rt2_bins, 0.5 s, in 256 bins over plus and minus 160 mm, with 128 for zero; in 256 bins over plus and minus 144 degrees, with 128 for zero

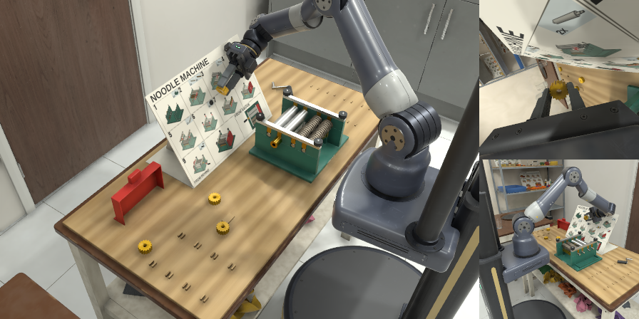R 586 -23 981, 9 89 -45, -6 -45 -89, 34. Base. Camera -10 970 1791, 35 -64 -69, -87 -49 1

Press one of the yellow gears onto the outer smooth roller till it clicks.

0 128 128 128 128 128 128 253 118 37 128
